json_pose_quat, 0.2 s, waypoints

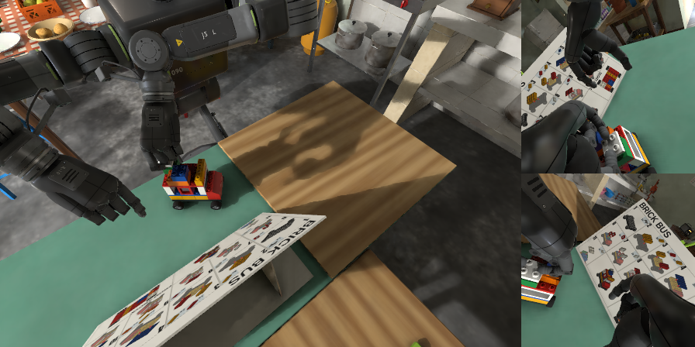R 438 -326 162, 0 0 -100, 83 56 0, 52, tips 15 1 124, 15 93 125, 7 44 74, -10 41 66, -21 39 60. L 373 -207 138, 5 -1 -100, -80 59 -5, 9, tips 17 -29 107, 18 -60 108, 6 -45 63, -11 -43 56, -22 -42 51. Base. Camera 768 -229 592, -44 32 -84, 59 80 -1
{"right": {"position": [0.438, -0.326, 0.162], "rotation": [0.001, -0.468, -0.884, 0.001], "gripper": 0.052, "thumb": [0.015, 0.001, 0.124], "index": [0.015, 0.093, 0.125], "middle": [0.007, 0.044, 0.074], "ring": [-0.010, 0.041, 0.066], "little": [-0.021, 0.039, 0.060]}, "left": {"position": [0.373, -0.207, 0.138], "rotation": [0.021, -0.450, 0.893, -0.017], "gripper": 0.009, "thumb": [0.017, -0.029, 0.107], "index": [0.018, -0.060, 0.108], "middle": [0.006, -0.045, 0.063], "ring": [-0.011, -0.043, 0.056], "little": [-0.022, -0.042, 0.051]}, "base": [0.000, 0.000, 0.000]}

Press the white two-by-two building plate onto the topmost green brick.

{"right": {"index": [0.015, 0.094, 0.125]}, "left": {"position": [0.375, -0.205, 0.136], "rotation": [0.020, -0.446, 0.895, -0.006], "gripper": 0.000, "thumb": [0.016, -0.031, 0.105], "index": [0.020, -0.054, 0.105], "ring": [-0.011, -0.044, 0.056]}}
